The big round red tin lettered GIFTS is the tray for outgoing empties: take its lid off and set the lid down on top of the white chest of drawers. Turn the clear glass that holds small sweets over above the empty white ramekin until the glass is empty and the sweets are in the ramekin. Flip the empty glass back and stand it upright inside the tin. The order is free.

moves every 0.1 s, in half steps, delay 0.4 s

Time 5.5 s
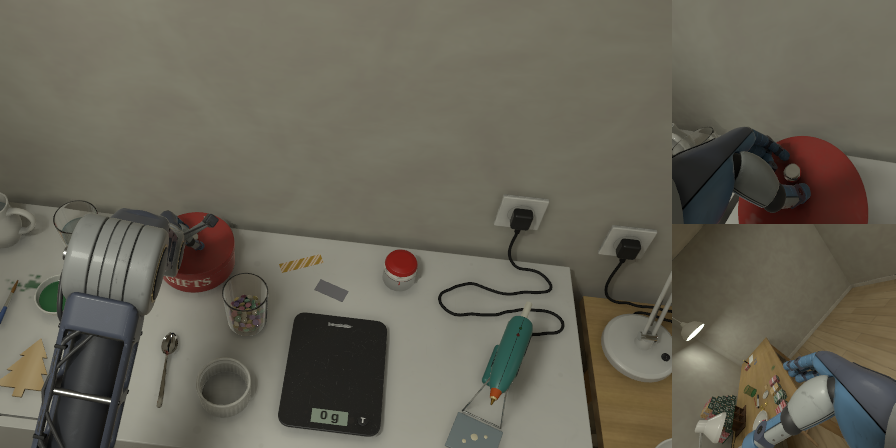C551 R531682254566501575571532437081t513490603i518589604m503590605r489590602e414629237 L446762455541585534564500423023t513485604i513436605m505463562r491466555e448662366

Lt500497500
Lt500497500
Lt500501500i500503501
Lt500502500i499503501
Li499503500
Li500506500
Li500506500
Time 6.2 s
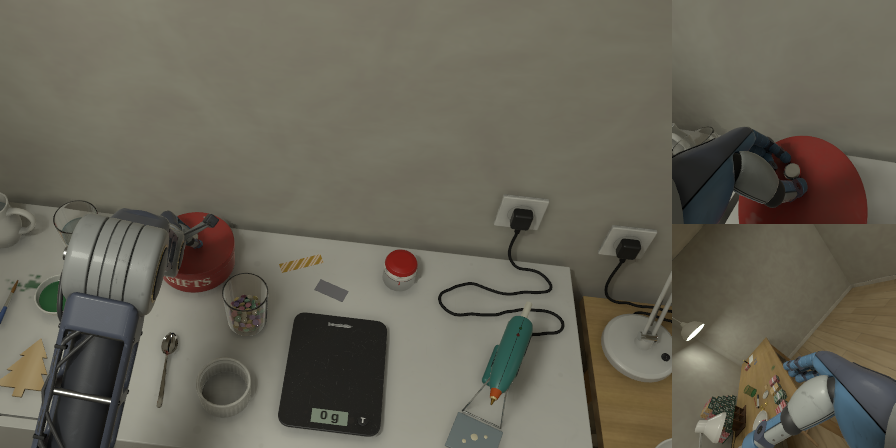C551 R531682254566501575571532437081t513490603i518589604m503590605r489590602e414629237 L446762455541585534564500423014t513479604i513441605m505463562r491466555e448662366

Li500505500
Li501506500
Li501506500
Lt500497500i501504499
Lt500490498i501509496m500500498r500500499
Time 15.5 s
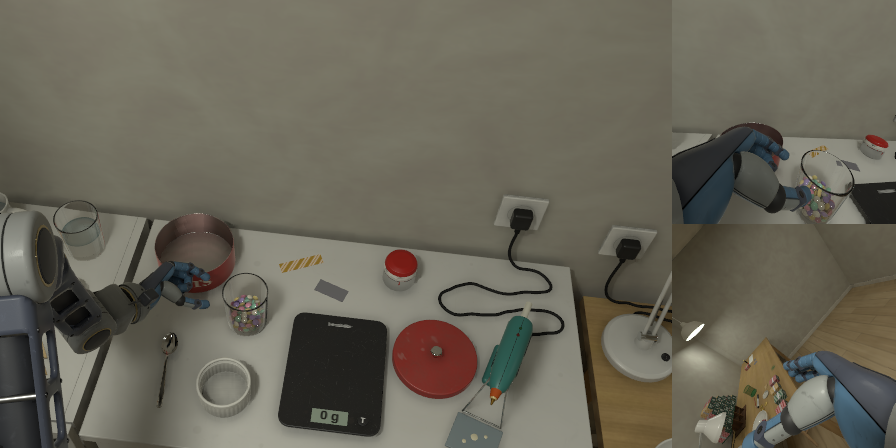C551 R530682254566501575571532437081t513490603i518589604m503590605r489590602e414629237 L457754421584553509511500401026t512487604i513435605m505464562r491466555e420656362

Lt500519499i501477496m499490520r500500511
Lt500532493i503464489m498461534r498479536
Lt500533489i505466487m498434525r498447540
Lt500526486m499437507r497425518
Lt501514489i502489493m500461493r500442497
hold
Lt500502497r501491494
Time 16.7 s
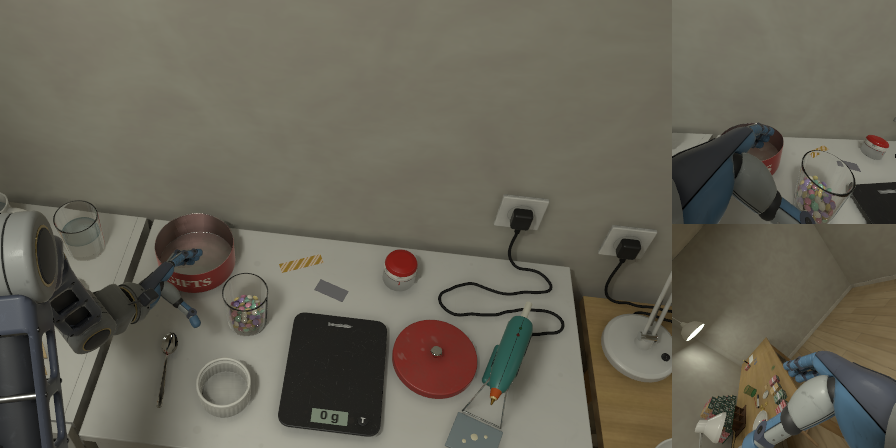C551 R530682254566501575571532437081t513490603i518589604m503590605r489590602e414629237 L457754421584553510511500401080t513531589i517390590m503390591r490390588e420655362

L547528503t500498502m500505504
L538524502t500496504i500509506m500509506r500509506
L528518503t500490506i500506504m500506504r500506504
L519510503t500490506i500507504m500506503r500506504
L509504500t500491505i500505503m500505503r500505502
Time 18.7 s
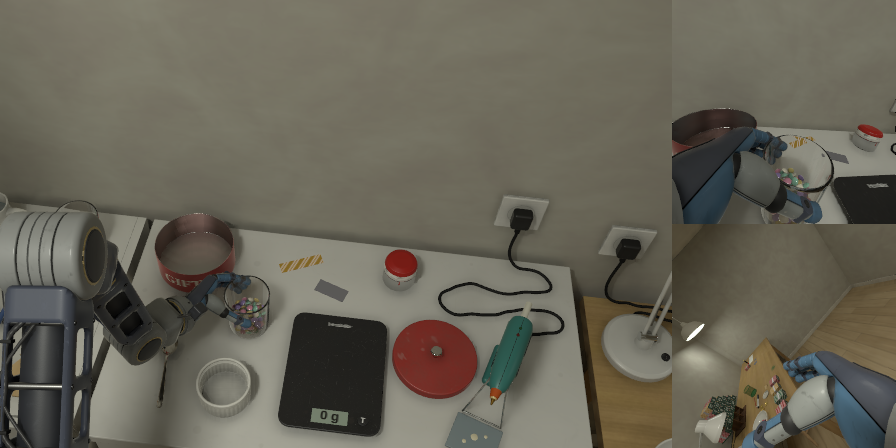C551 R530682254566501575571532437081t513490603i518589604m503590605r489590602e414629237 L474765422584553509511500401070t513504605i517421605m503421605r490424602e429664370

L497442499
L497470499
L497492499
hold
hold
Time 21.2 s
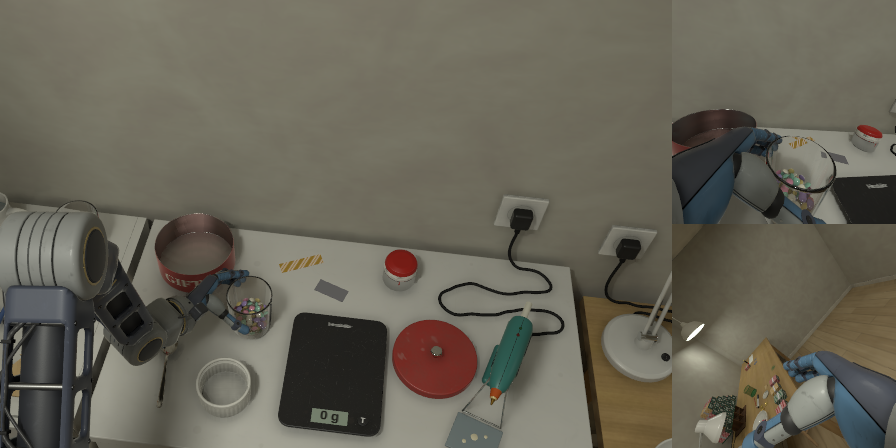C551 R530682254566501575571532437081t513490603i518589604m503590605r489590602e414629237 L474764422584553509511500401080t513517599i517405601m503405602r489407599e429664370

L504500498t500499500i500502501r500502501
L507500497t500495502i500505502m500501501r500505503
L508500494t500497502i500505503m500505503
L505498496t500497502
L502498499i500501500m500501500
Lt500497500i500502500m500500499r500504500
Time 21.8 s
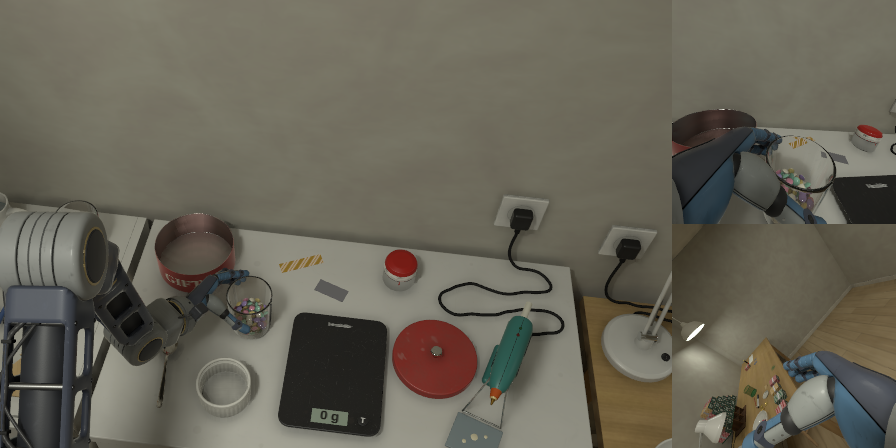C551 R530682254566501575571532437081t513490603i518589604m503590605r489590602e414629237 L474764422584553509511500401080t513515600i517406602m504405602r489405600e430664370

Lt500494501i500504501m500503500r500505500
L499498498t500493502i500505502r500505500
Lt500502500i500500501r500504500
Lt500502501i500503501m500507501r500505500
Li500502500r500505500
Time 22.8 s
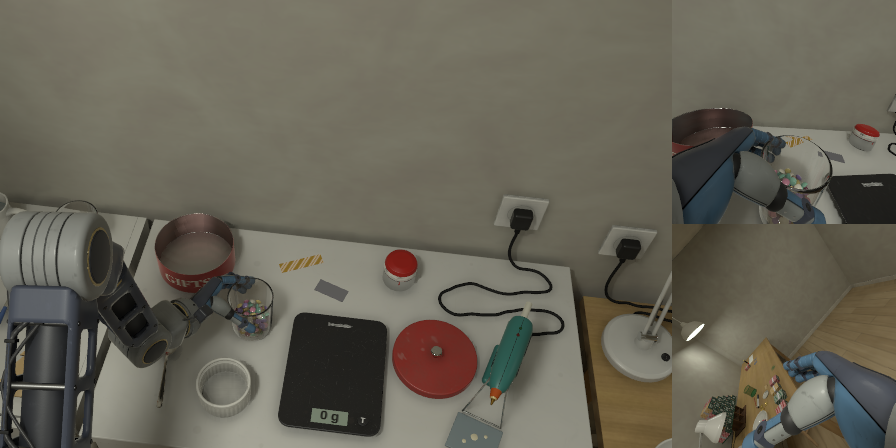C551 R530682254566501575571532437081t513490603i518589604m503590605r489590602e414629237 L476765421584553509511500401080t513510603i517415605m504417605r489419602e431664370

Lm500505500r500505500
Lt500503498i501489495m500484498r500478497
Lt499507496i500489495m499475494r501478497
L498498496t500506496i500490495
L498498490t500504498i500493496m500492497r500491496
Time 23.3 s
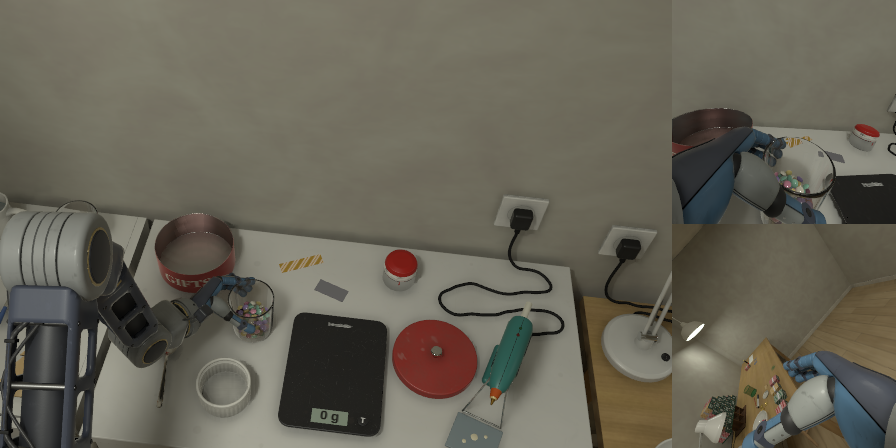C551 R530682254566501575571532437081t513490603i518589604m503590605r489590602e414629237 L476764421584553509511500401080t512512602i517415606m504423605r489427602e431664370

L497498488t501499501i500497498m500502501r499497499
L498498490t502498501
L499498492t500498501r500501501
Li501497497
Li501496497
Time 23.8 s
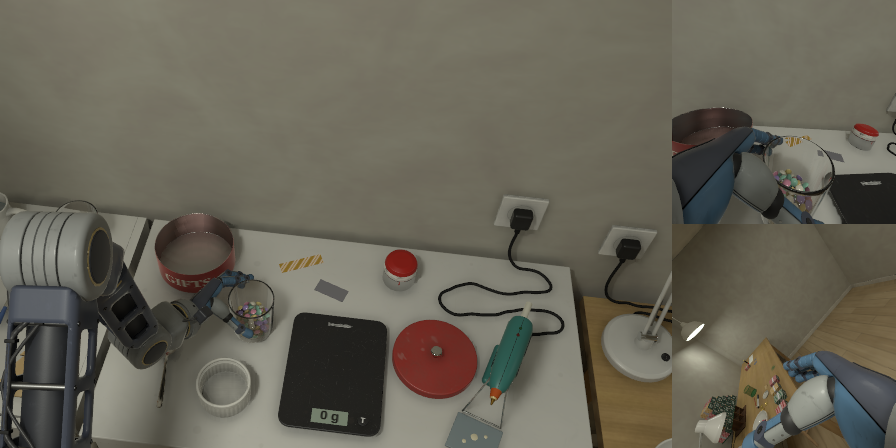C551 R530682254566501575571532437081t513490603i518589604m503590605r489590602e414629237 L476764420584553509511500401080t512519599i517406602m503400600r490403598e431664370

Lt500498501i501498499m500503502r500504502
Lt500495503i500504502m500505503r500506503
Lt500494503m500505503r500506503
Lt500494503m500506502r500506501
Lt500494502m500506501r500505500
Lm500505500r500505500
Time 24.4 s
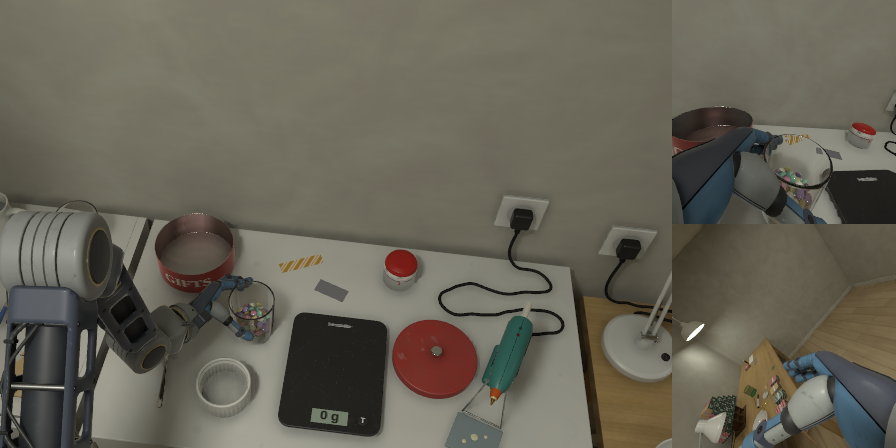C551 R530682254566501575571532437081t513490603i518589604m503590605r489590602e414629237 L476764419584553509511500401080t513516600i518407603m503405603r490406600e431664370

Lt500496501m500505500r500506500
L499498498t500499500m500505500r500506500
Lt500494500m500505500r500505500
Lm500505500r500506500
Lt500495500m500501500r500506500
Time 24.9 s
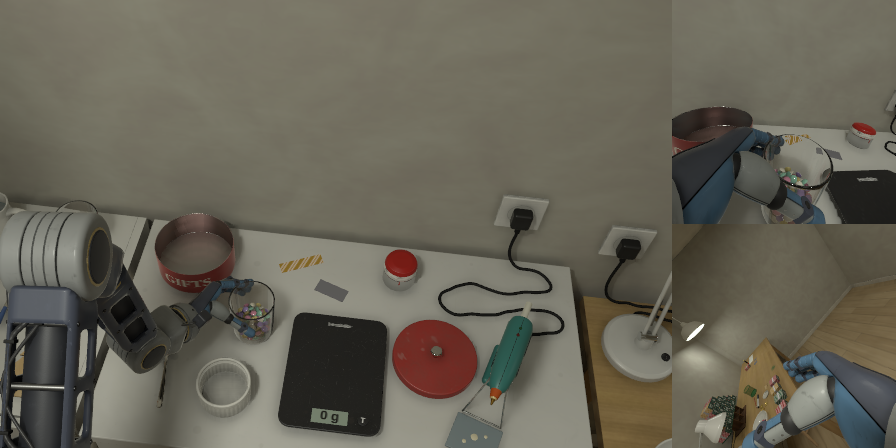C551 R530682254566501575571532437081t513490603i518589604m503590605r489590602e414629237 L476764419584553509511500401080t513508604i517410604m503414605r490415602e431664370

Lt500492501i500505502m500503500r500499500
Lt501479501i500513503m500507500r500497500
Lt501466499i500519504m500511500
Lt502465498m500512500r500500501
Lt502464496i500516503m500515499r500506501
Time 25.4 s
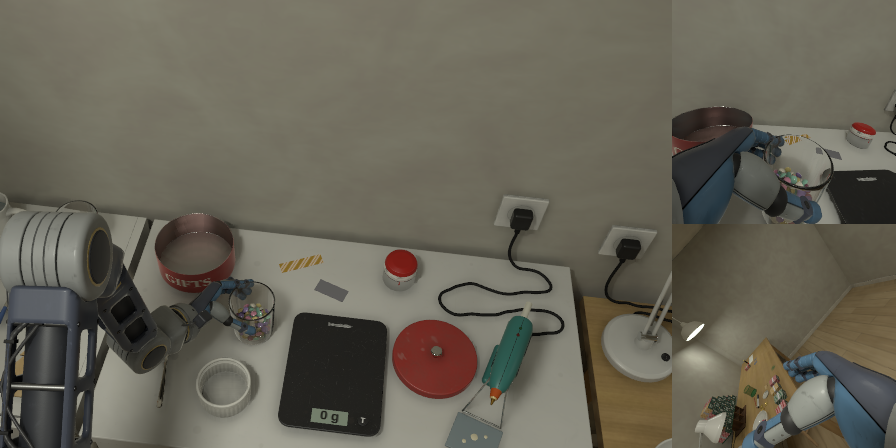C551 R530682254566501575571532437081t513490603i518589604m503590605r489590602e414629237 L476764419584553509511500401077t513503604i517410604m503418605r490422602e431664370

Li500517503r500505500
hold
Lr500503500
hold
L499482498t501464496r500504500
L499458498
L498438501
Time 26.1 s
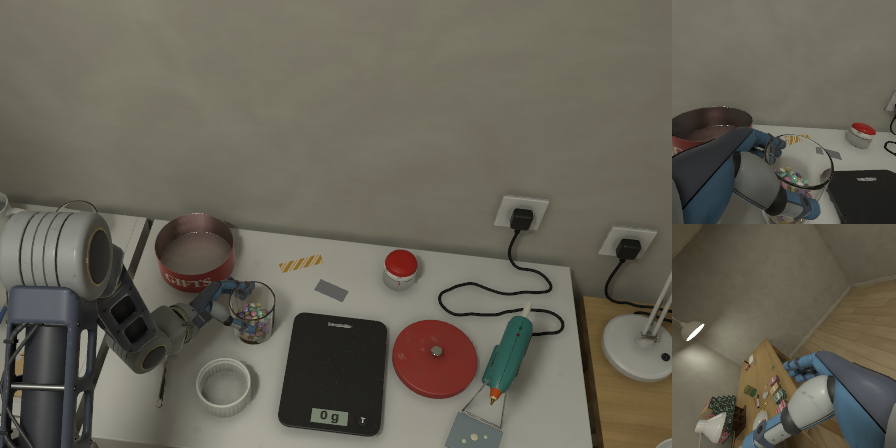C551 R530682254566501575571532437081t513490603i518589604m503590605r489590602e414629237 L476764419584553509511500401071t513501605i517415606m503419605r490422602e431664370

L497430499
L497446497
hold
hold
hold
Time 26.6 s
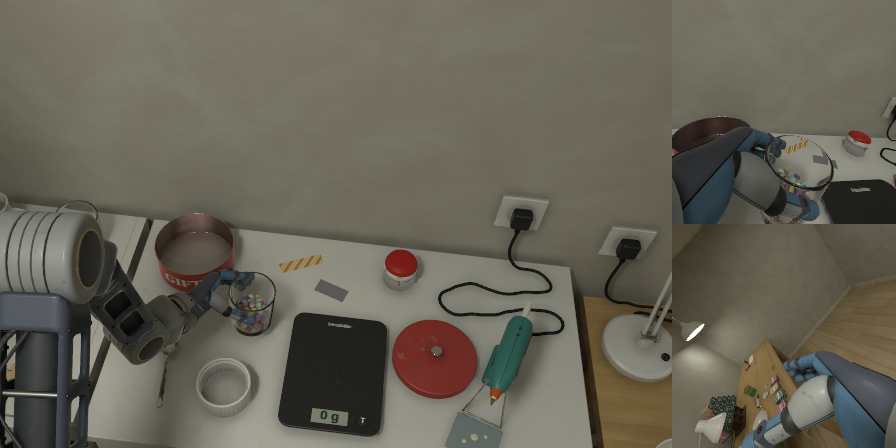C551 R531682254566501575571532437081t513490603i518589604m503590605r489590602e414629237 L476753419584553509511500401071t512501605i517416606m503419605r489422602e430655362

Lt504464496i500515502
hold
hold
hold
hold
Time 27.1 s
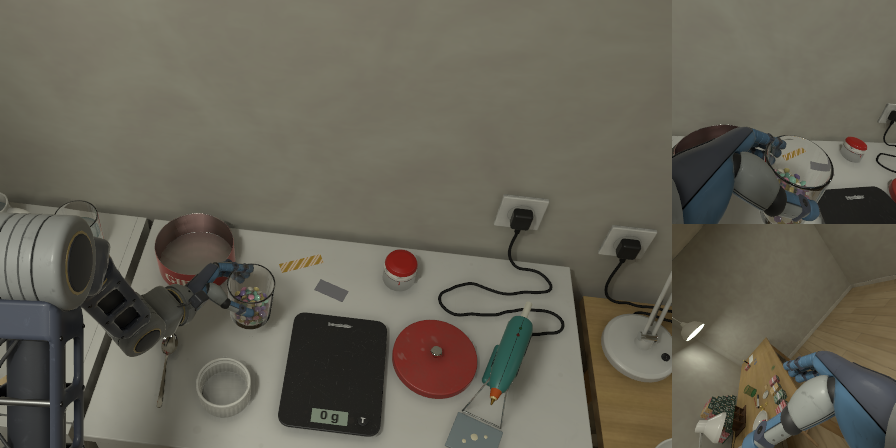C551 R531682254566501575571532437081t513490603i518589604m503590605r489590602e414629237 L476751418584553509511500401071t512501605i517416606m503419605r489422602e430653360

hold
hold
hold
L495480489493496510500
L492462477487492519500
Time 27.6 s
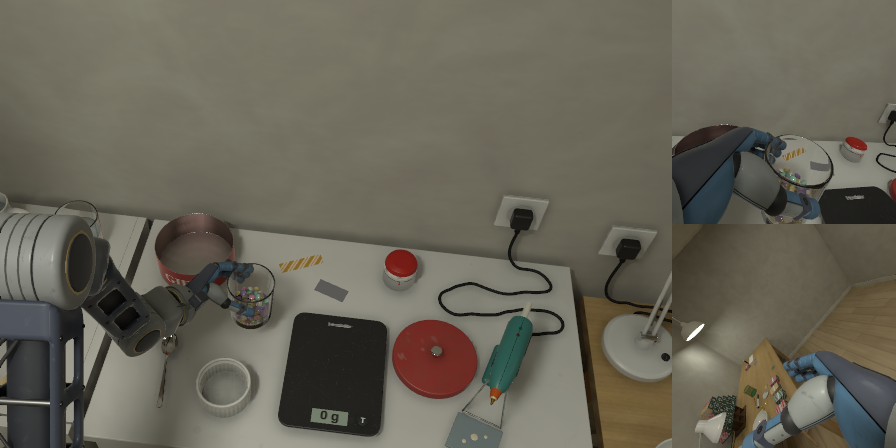C551 R531682254566501575571532437081t513490603i518589604m503590605r489590602e414629237 L476751418584553509511500401070t513500605i517417606m503419605r489422602e430653360

L487456466482488523500
L481460458479486527500t501464496i500513502
L480466450477488528500
L478474446477488526500
L474484443477486526500
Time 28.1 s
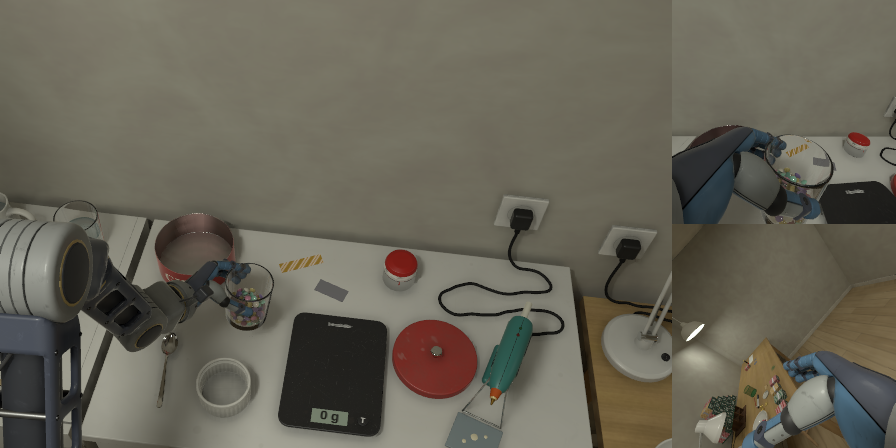C551 R531682254566501575571532437081t513490603i518589604m503590605r489590602e414629237 L474745414577563509517493402070t513500605i517417606m503419605r489422602e433644348

L473492440477486528500
L472498438477488528500
L472504438477488526500
L473514440475488527500
L473522440475490527500
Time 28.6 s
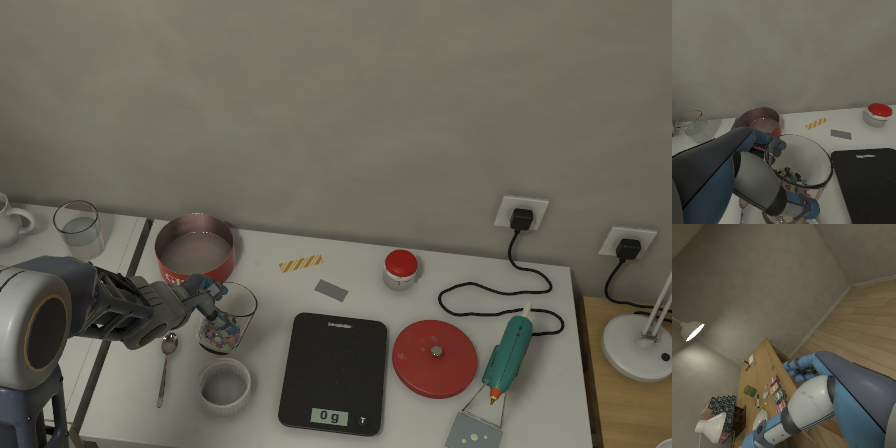C551 R531682254566501575571532437081t513490603i518589604m503590605r489590602e414629237 L467741399557582502533479408070t513500605i517417606m503418605r489422602e435633326

L474528442475490527500
L475534445474488525500
L479536454477490521500
L483532466481492517500
L489518481490496511500
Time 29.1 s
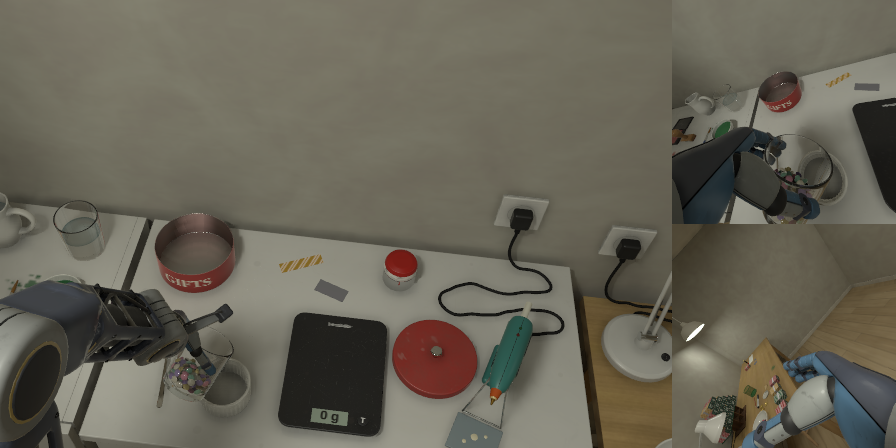C551 R531682254566501575571532437081t513490603i518589604m503590605r489590602e414629237 L459746382536592487550469419070t513500605i517417606m503418605r489422602e438631318

Lt500464496i500512503
L497498499498500501500
hold
hold
hold
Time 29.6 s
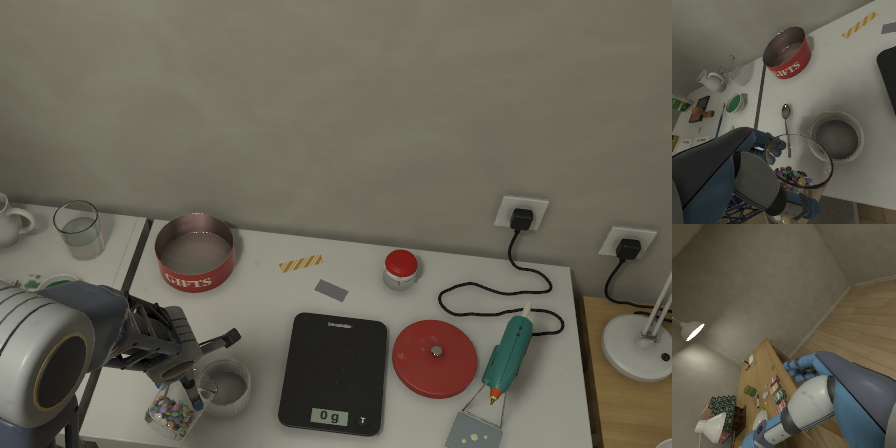C551 R531682254566501575571532437081t513490603i518589604m503590605r489590602e414629237 L455753374524594476559466427070t513500605i517416606m503418605r489422602e441632322

hold
hold
L502498504491500509500
L506500508482500515500
L509502511476500520500
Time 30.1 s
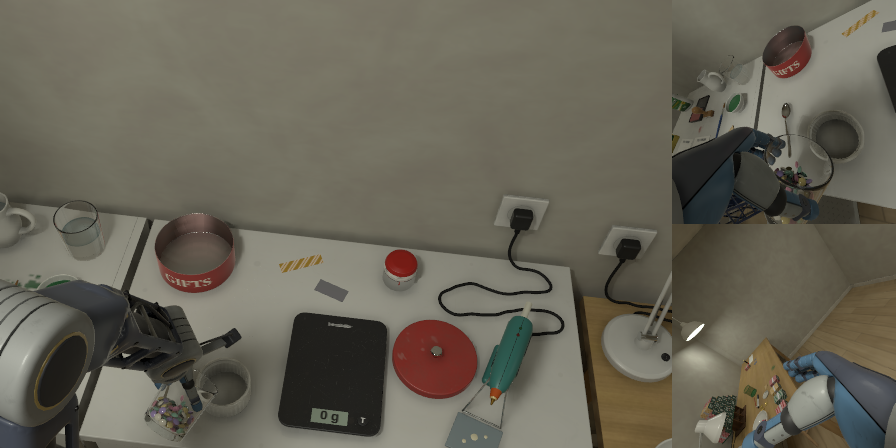C551 R531682254566501575571532437081t513490603i518589604m503590605r489590602e414629237 L455753374524594476559466427071t512500605i517414605m503418605r489422602e441632323

L511502510473502523500
L514504511471502524500t502464496i500513503r501504501
L515504513472500526500
L513504514474500525500
L513504514473502523500
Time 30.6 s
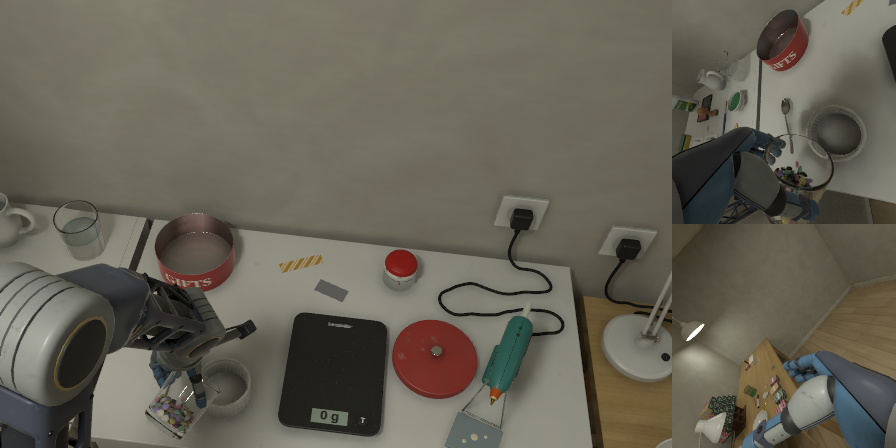C551 R531682254566501575571532437081t513490603i518589604m503590605r489590602e414629237 L457754375511591460564463432071t512500605i517414605m503418605r489422602e445636331

L510504513474502520500
L508502512478500519500
L507498510483500516500
L504498509484500514500
L503498507485500511500
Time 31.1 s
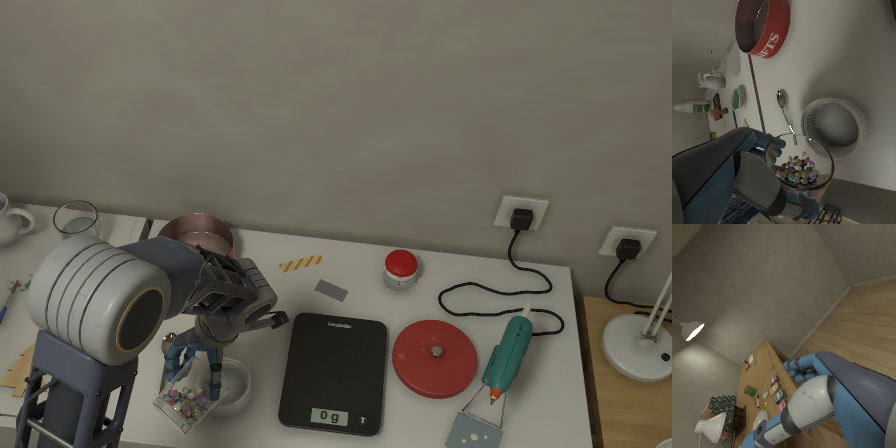C551 R531682254566501575571532437081t513490603i518589604m503590605r489590602e414629237 L460755378492579439572462441071t512500605i517414605m503419605r490423603e454645345

L502496505485500511500
L503496507486500513500
L503498507486500513500
L505498506486500513500
L505498506486500513500t502464496m500514500r499503500
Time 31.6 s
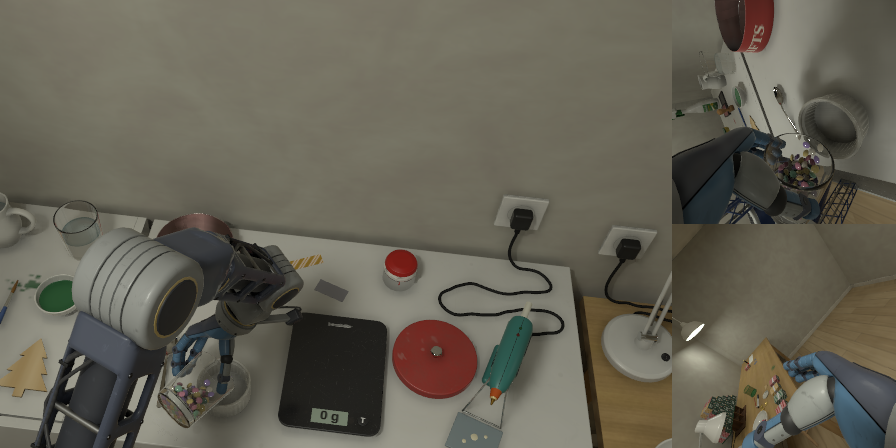C551 R531682254566501575571532437081t513490603i518589604m503590605r489590602e414629237 L462755380482567428577463447071t513500605i517414605m504419605r490423603e459652353

L505498506485500511500
L503498507485500511500
L502498505486500513500
L502500505486500513500
L504500505486500513500
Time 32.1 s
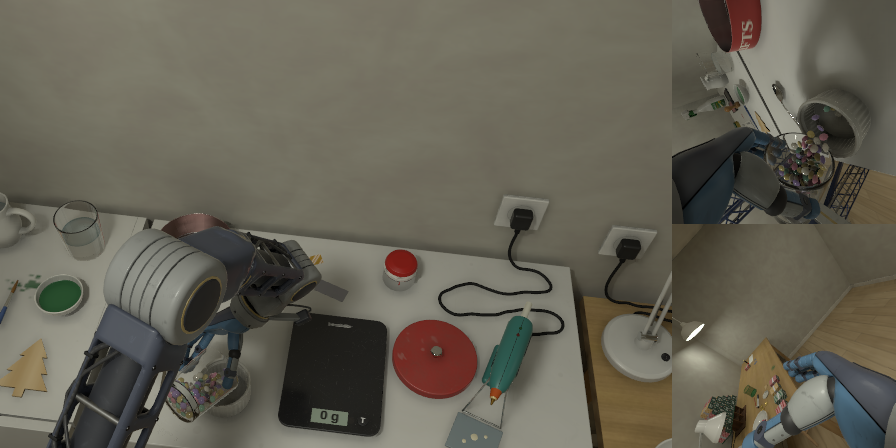C551 R531682254566501575571532437081t513490603i518589604m503590605r489590602e414629237 L464754382475554420581466452071t514500605i517414605m504420605r490423603e464660358

L505500506485500511500t499464495i501512502m499513499
L503500507487500510500
L502500505488500512500
L504500505486500513500
L504502505485500511500
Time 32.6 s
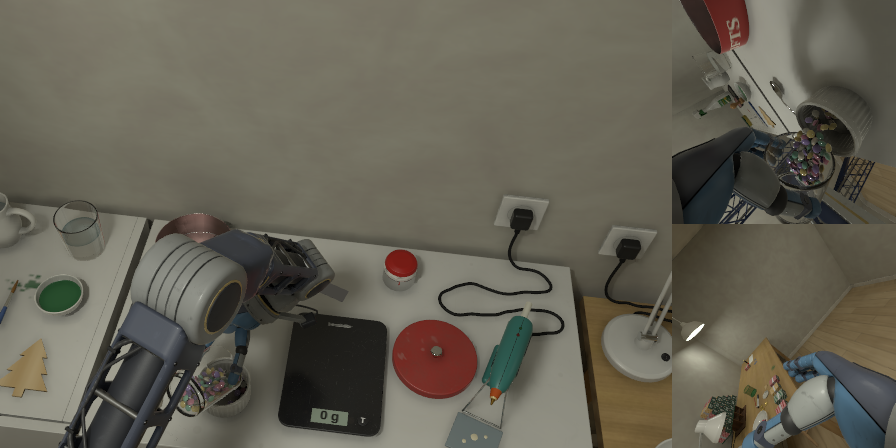C551 R531682254566501575571532437081t513490603i518589604m503590605r489590602e414629237 L465754384470540414584469456071t514500605i517414605m504420606r489424603e469668363

L502502505485500511500
L502502505486500513500
L502502505488500512500
L502502504489502509500
hold
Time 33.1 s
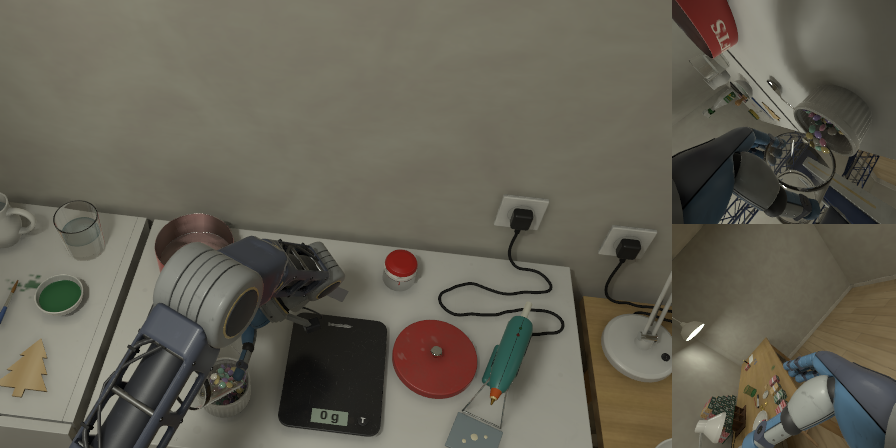C551 R531682254566501575571532437081t513490603i518589604m503590605r489590602e414629237 L466755385466526410588474460071t513501604i518414605m503420605r489424603e473678367

L500498500496500502500
hold
L497498499
hold
hold
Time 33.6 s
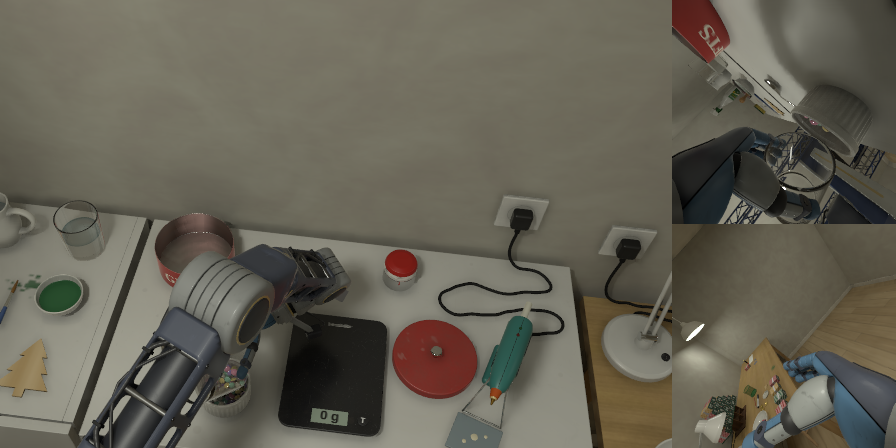C551 R531682254566501575571532437081t513490603i518589604m503590605r489590602e414629237 L467755386464516408589477461071t513501604i518414605m503420605r489424603e475684369

hold
L496496500
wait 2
L497498499
Lt500463496i499511503r501502500
L498492501505498496500
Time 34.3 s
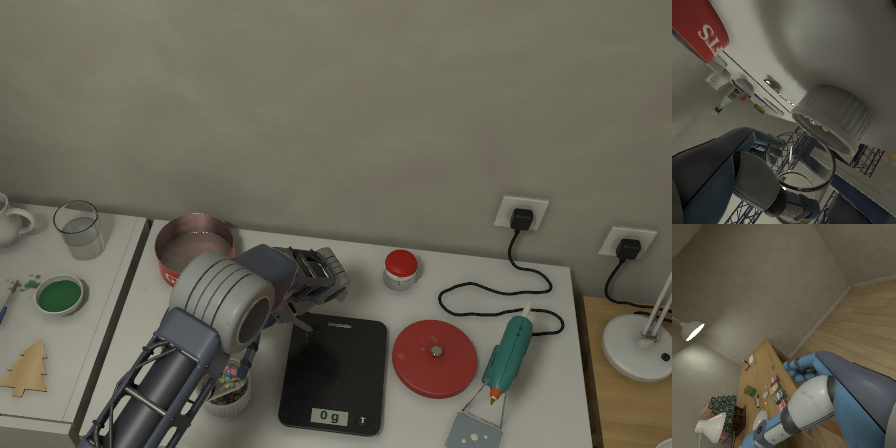C551 R531682254566501575571532437081t513490603i518589604m503590605r489590602e414629237 L467755386464516408589477461071t513501604i518414605m503420605r489424603e475684369

L497480503514496487500e480464494
L494470507520496482500e469444485
L492466512525494478500
L491468519527494477500
L490470526527494477500
L489472529528494479500
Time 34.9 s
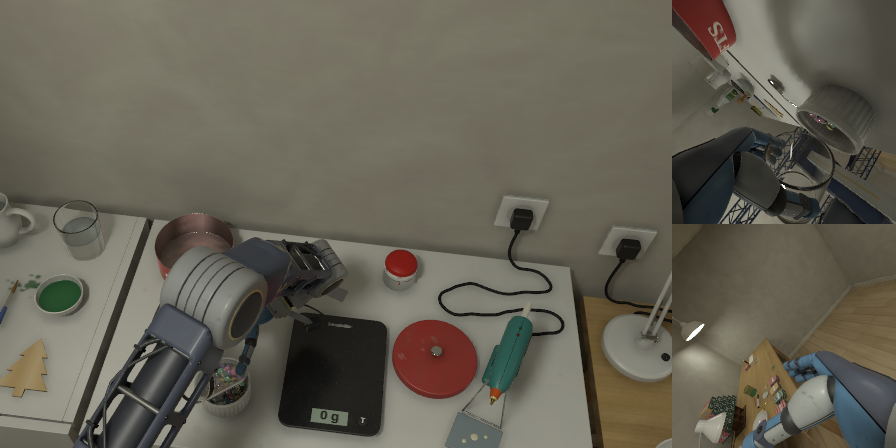C551 R531682254566501575571532437081t513490603i518589604m503590605r489590602e414629237 L467752387468527409588473461070t513500605i517414605m503420605r490423603e471677368

L486474533530492478500
L484474538530492478500
L481476541529494481500
L482478543529494481500
L480482548530494480500
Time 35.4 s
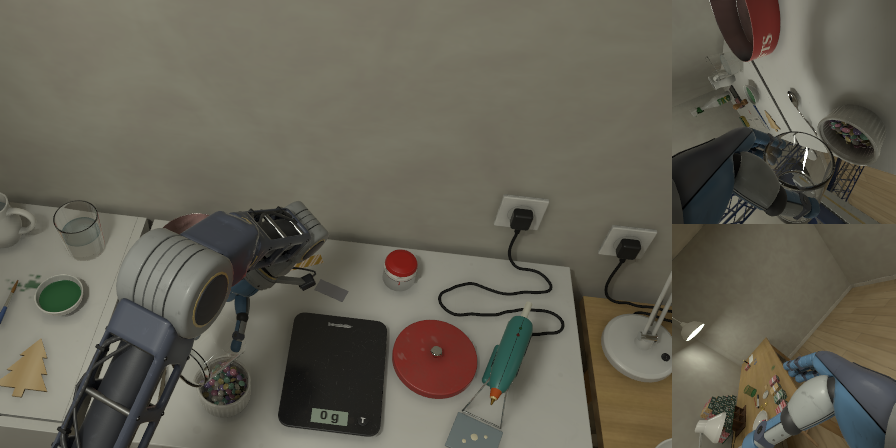C551 R531682254566501575571532437081t513490603i518589604m503590605r489590602e414629237 L465746395482556419584465458070t513500605i517414605m503420605r490423603e462663362

L481484550531494482500
L478484549529494482500
L478486549529494482500e467480491
L477488552532494483500e467482491
L480490553532494483500
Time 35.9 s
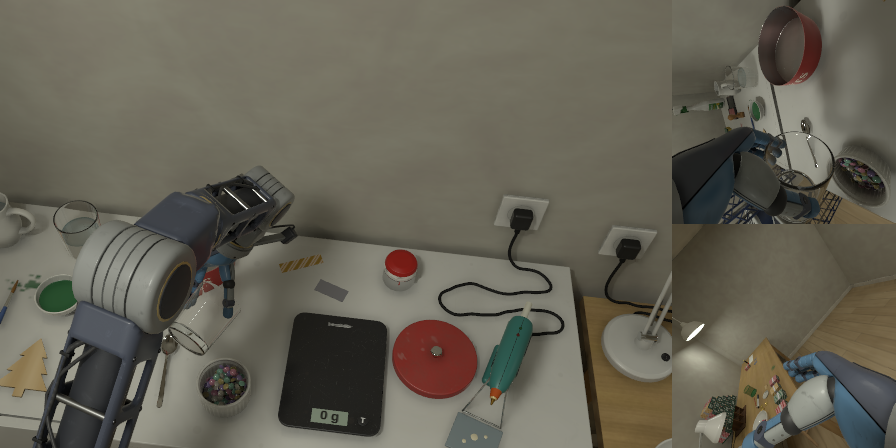C551 R531682254566501575571532437081t513490603i518589604m503590605r489590602e414629237 L461742408500578438579462452070t513499605i517414605m503420605r490423603e454655358

L479492551532494483500
L479492551532492483500
L478494549532492483500
L480494548533492485500
L479496547533492485500
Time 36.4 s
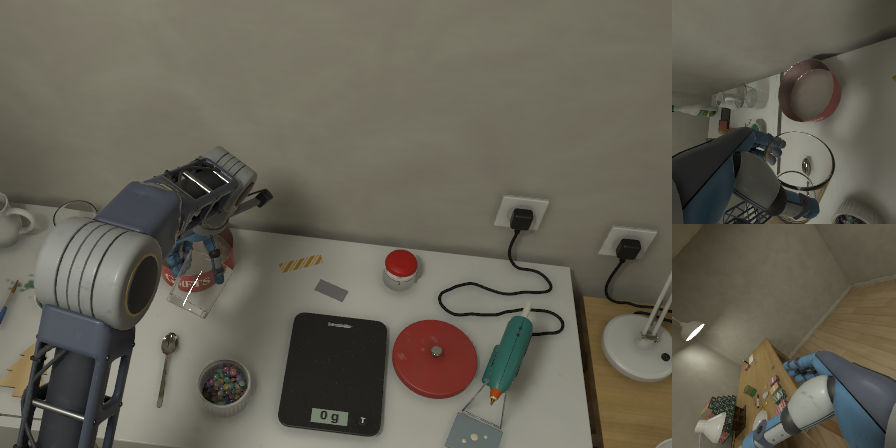C551 R531682254566501575571532437081t513490603i518589604m503590605r489590602e414629237 L456741423516592464576465446070t513499605i517414605m503420605r490423603e447650355

L480498544533492485500
L481500541534492487500
L482502539534492487500
L483504536534492487500
L484504532534492487500
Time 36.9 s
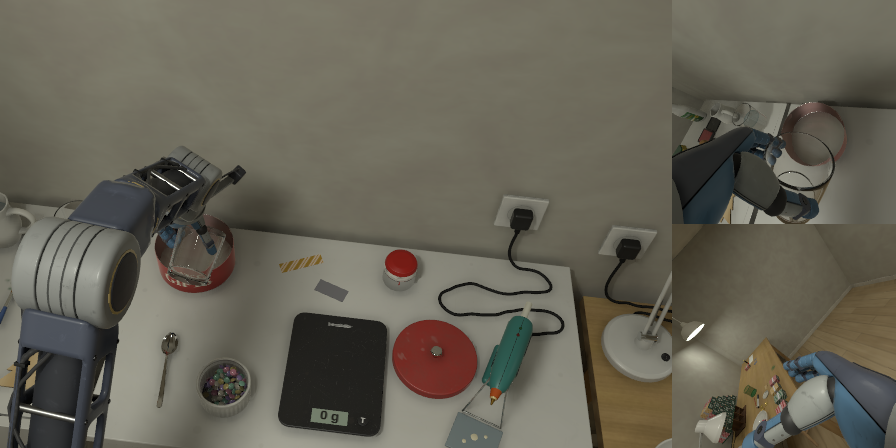C551 R531682254566501575571532437081t513490603i518589604m503590605r489590602e414629237 L452740438532595495576471442070t512499605i517414605m503419605r490423603e443648354

L486504526532492488500
L488506523533492490500
L490508518534492489500
L492508510534492489500
L492508506535492491500
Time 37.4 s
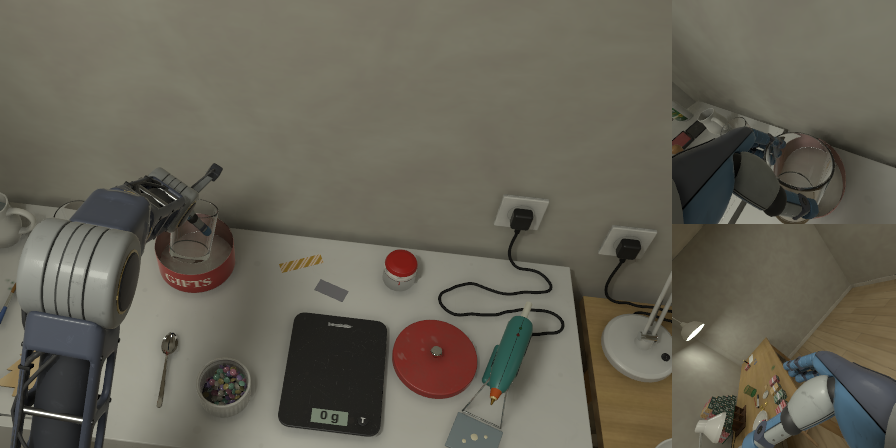C551 R530682254566501575571532437081t513490603i518589604m503590605r489590602e414629237 L448742449542587526577481440070t512499605i517414605m503419605r490423603e446649354

L495506502532494492500e581542505
L496506500525494493500
L495504498518496496500
Lt503465496i500512503m501514500r500504501
L497498499502500499500
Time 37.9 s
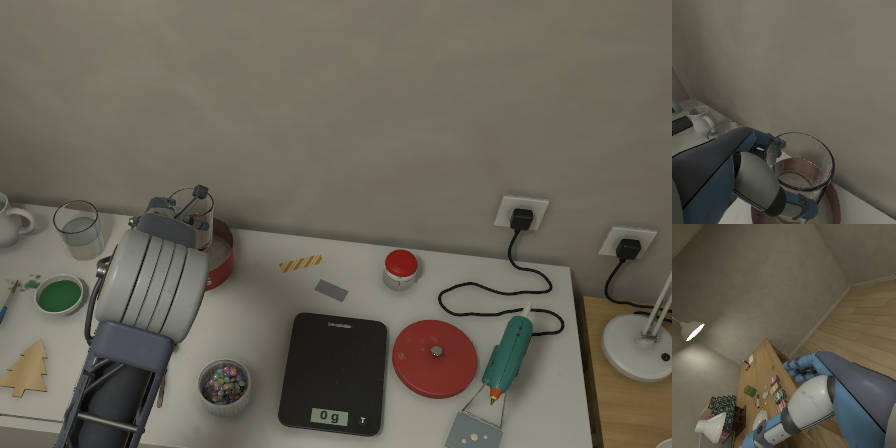C551 R531682254566501575571532437081t513490603i518589604m503590605r489590602e414629237 L447744453547570554580492441070t511499605i517414605m503419605r490423603e465656354

hold
hold
Lt504464496r500502500
L499500498
L503518503501500497500
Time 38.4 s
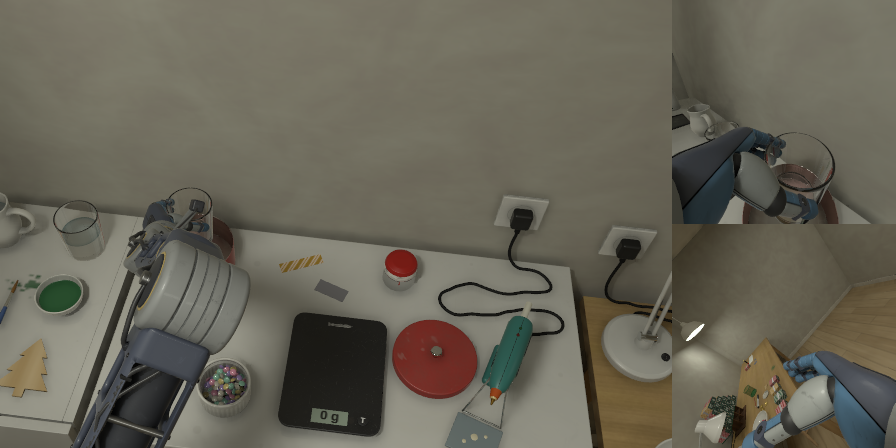C551 R531682254566501575571532437081t513490603i518589604m503590605r489590602e415629237 L446745453547564560581495441070t511500605i517414605m503420606r490423603e470660355

L508538507
L505550506499498498500
L503552503
L500548500499500498500
L497540499
L497528499
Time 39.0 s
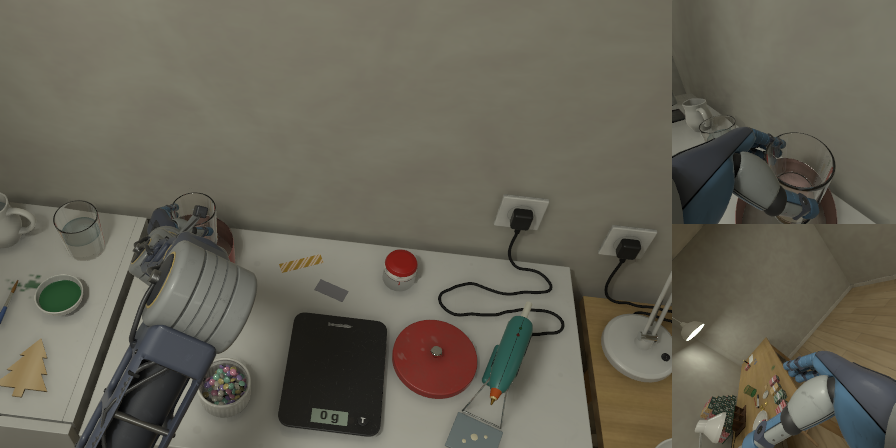C551 R531682254566501575571532437081t513490603i518589604m503590605r489590602e415629237 L448752454548564560581494442070t512500605i517414605m503420606r489423603e473666359

L499518498t503472499i500509502m500510500
L497508499t501491501i500503501m500504500r500501500
L497502499t500501500i500499500m500499500r500499500
Lt500502500i500497499m500496500r500496500
Lt500503500i500494497m500494500r500494500
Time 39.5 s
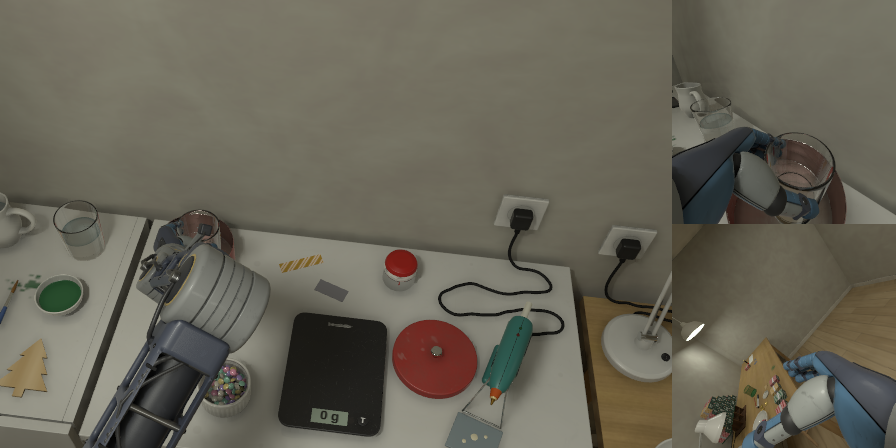C551 R531682254566501575571532437081t513490603i518589604m503590605r489590602e415629237 L448763454548564560581494442070t512500605i517414605m503420606r489423603e475673363

Lt501511497i500488494m500489498r500487498
Lt502512496i500487493r500488498
Lt501508498i501492496
Lt500502499i501500499
Li500504501
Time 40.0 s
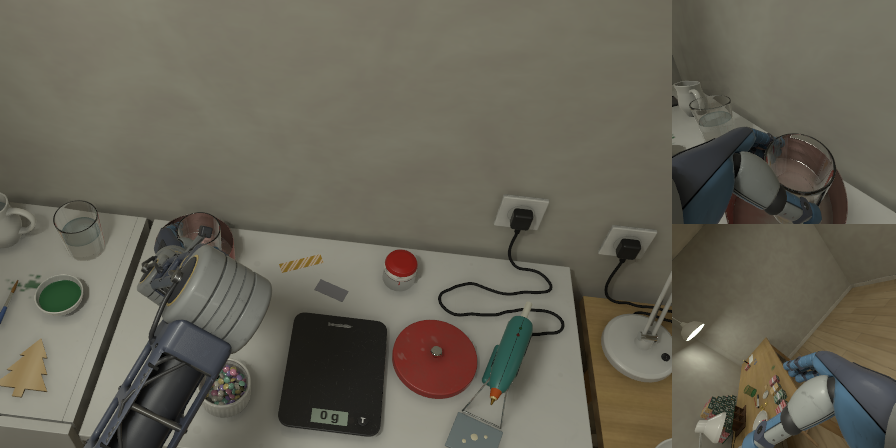C551 R531682254566501575571532437081t513490603i518589604m503590605r489590602e415629237 L448763454548564560581494442080t512507604i517410604m503413605r489416603e475674363

hold
hold
hold
L490480487t500502499i501492497m500497499r500497498
L480462474
